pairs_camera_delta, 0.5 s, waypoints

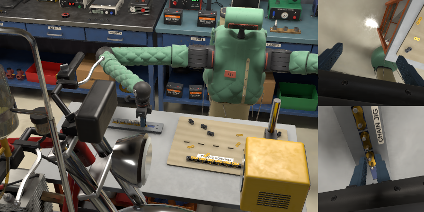R -80 89 2049, 1 80 60, 20 -59 78, 19. L 819 -10 1757, 1 80 61, -99 -7 11, 110. Base. Camera 1342, -1 -80 -60

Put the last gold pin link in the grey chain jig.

R: position x=+25 y=-17 z=-28 rotation rx=+0.1 ry=+2.4 rz=+1.8 grip=+4 | L: position x=+0 y=+0 z=+0 | base forward=+0 left=+0 turn_left=+0.0
